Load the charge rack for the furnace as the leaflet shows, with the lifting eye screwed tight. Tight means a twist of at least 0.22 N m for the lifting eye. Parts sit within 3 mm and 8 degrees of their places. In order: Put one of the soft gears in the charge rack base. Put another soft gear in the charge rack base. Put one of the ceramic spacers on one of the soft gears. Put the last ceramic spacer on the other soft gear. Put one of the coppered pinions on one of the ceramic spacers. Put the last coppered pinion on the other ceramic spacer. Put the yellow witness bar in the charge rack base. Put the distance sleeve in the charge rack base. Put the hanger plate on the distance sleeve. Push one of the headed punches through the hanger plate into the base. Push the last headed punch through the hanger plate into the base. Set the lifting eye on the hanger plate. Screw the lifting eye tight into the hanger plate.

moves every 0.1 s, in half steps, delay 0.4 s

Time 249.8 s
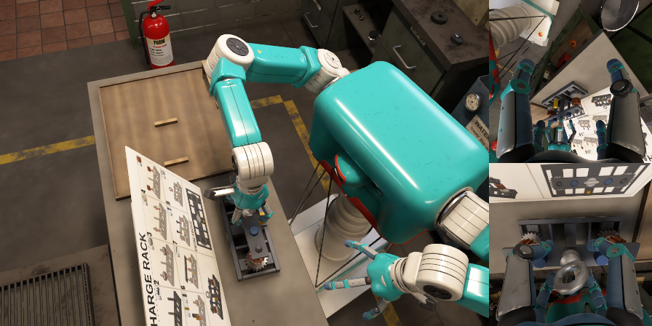C558 R510718351500600500546500589066t500461624i540500623m500540623r460500623e497668422 L567705306466592520520528406126t500573623i573500623m500427623r427500623e652664270

R500496500500394500500
R502498499500394500500
R502496499500394500500e496512498
R501496502500394500500
R501496502500394500500
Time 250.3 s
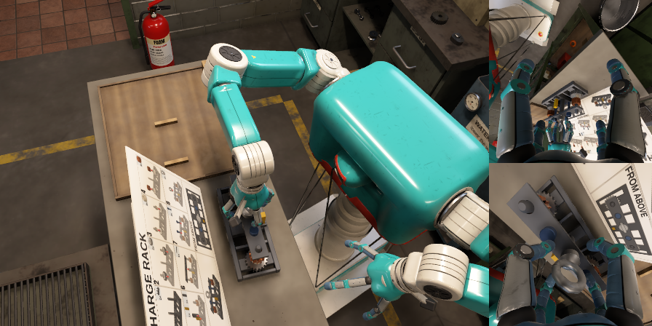C558 R510718352500600500451500587066t500461624i540500623m500540623r460500623e495674422 L566705306466592520520528406126t500573623i573500623m500427623r427500623e652664270

R501498502500392500500
R501498502500394500500
R501498502500394500500
R503498501500394500500e503494501
R502496499500398500500
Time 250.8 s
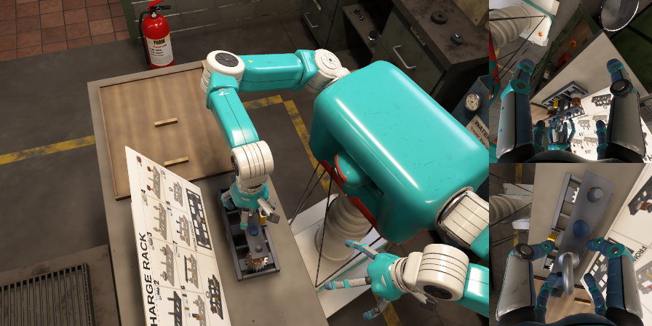C558 R510718351500600500400500508066t500461624i540500623m500540623r460500623e494678421 L567705306466592520520528406126t500573623i573500623m500427623r427500623e652663270

R500494500500410500500
R500498500500426500500t500503499i496500500m500496500r504500500e499504498
R501504502500446500500t500504499
R503506501500462500500t500509498i489500498m500489498r511500498
R503508501500480500500t500505500i495500500m500496500r505500500
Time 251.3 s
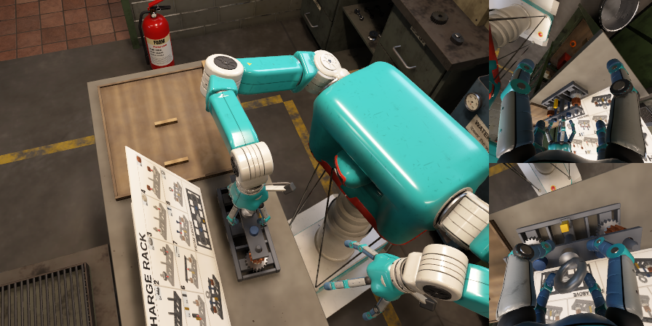C558 R510718351501600500444501417066t500461624i540500623m500540623r460500623e493681420 L567705306466592520520528406126t500573623i573500623m500427623r427500623e652664270

R503506501t500504501i496500501m500496501r504500501
R503504501t500503501i497500501m500497501r503500501
hold
Rt500503499i496500499m500497499r504500499
Rt500508498i489500497m500490497r511500497
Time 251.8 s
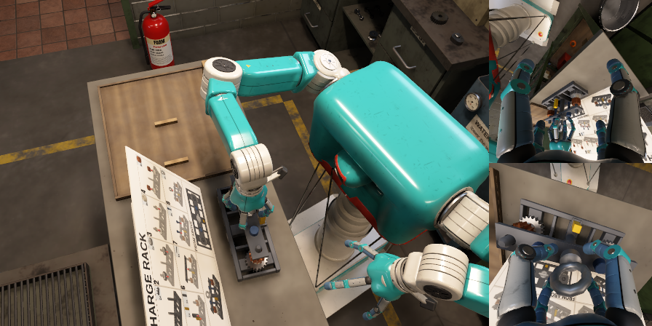C558 R510720351501600501478501402051t500468622i532500622m500533622r468500622e493682420 L566705306466592520520528406126t500573623i573500623m500427623r427500623e652664270

Rt500502499i497500499m500497499r503500499
Rt500498501i502500501m500501501r498500501
hold
hold
Rt500499500i501500500r499500500
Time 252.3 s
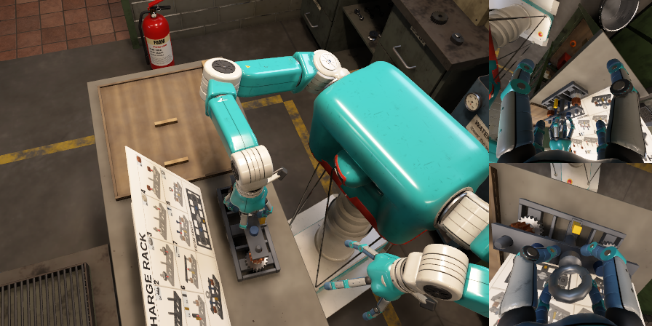C558 R510721351500600500478501402038t500475622i525500622m500526621r475500622e493682420 L566705306466592520520528406126t500573623i573500623m500427623r427500623e652664270

R502494499t500504499i494500499m500495499r506500499
Rt500504500i497500500m500497500r503500500
R501494502t500504500i496500500m500496500r504500500
Rt500504501i496500501m500497501r504500501
R501496502t500504500m500496500r504500500
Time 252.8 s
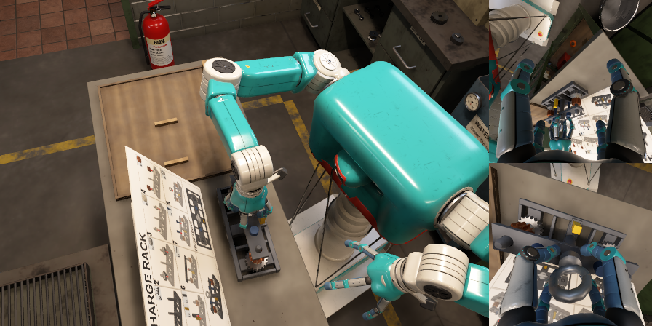C558 R510721351501600500478501402044t500471623i528500623m500529623r472500623e493682420 L566705306466592520520528406126t500573623i573500623m500427623r427500623e652664270

Rt500505500i495500500m500496500r505500500
Rt500500499i494500500m500495500r506500500
Ri499500499m500495500
Ri500500499m500495500r500500499
Rm500495500r500500499
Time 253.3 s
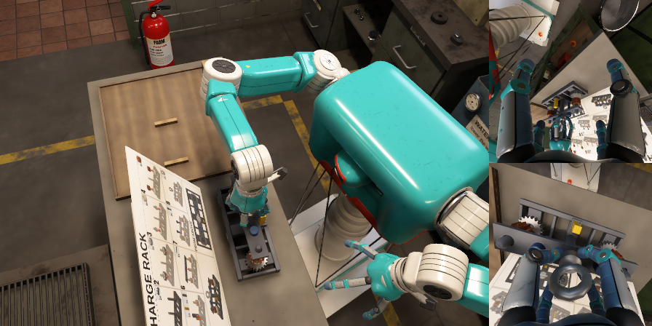C558 R510721351501600501478501402033t500477624i523500624m500523623r478500623e493682420 L567705306466592520520528406126t500573623i573500623m500427623r427500623e652664270

Rt500504499i491500497m500495498r508500497
Rt500510496i482500493m500487493r518500493
Rt500512496i481500492m500485492r519500492
Rt500511495
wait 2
R503496501500510500500
R503498501500522500500
R501498502500538500500
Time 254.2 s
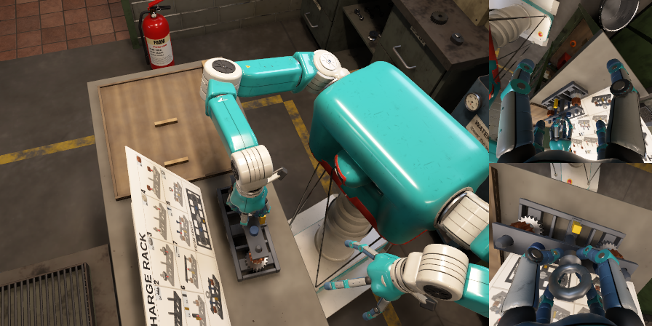C558 R510721351500600500478501402027t500478623i521500623m500518623r481500623e493682420 L566705306466592520520528406126t500573623i573500623m500427623r427500623e652664270

R503500501500550500500i481499492m500485492r519499491
R503500501500564500500t500513494i479499490m500482490r521499489
R503498501500576500500t500511496i482499492m500485492r519499491
R503498501500580500500t500513494i480499490m500483490r521499489
R502498499500580500500t500514493i478499488m500481489r523499487
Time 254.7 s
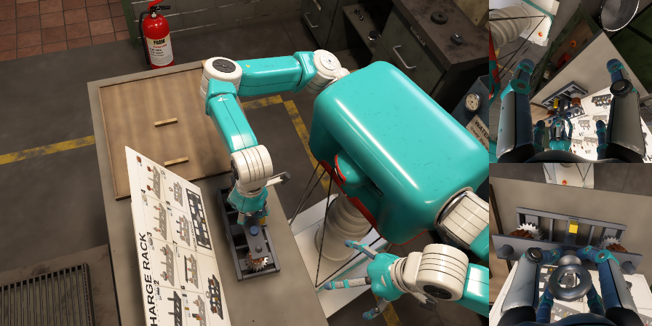C558 R510721351501600500458501409027t500478622i521500623m500517623r481500623e493682420 L566705306466592520520528406126t500573623i573500623m500427623r427500623e652664270

R503498498498582501500t500515493i477499488m500480489r524499487
R503498498498582501500i477499488r524499487
R503498498500582500500i477499488r524499487
R502498496500582500500
R502498496498582501500
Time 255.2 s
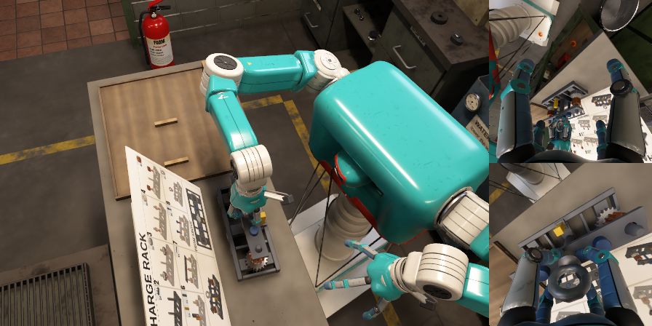C558 R510721352500600500407500464026t500478622i520500623m500517622r481500623e493679421 L566705306466592520520528406126t500573623i573500623m500427623r427500623e652664270

R502498496498582501500
R501498495498582501500
R501496495498582501500
R501498495498582501500
R500498493498582501500
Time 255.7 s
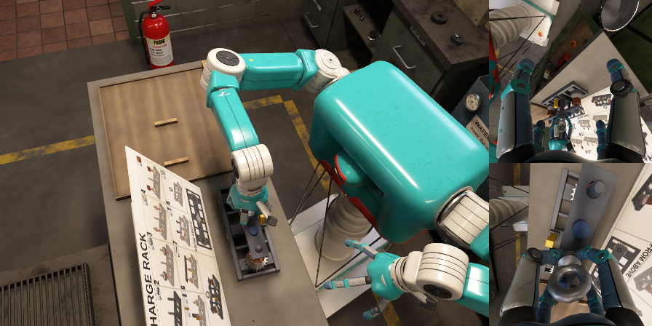C558 R510721352500600500407500537026t500478622i520500623m500517622r481500623e494676422 L567705307466592520520528406126t500573623i573500623m500427623r427500623e652664270

R499498494498582501500i478499489m500479488r524499487
R499498494497582499500
R499498494498582501500
R499498494498582501500
R499498494498582501500
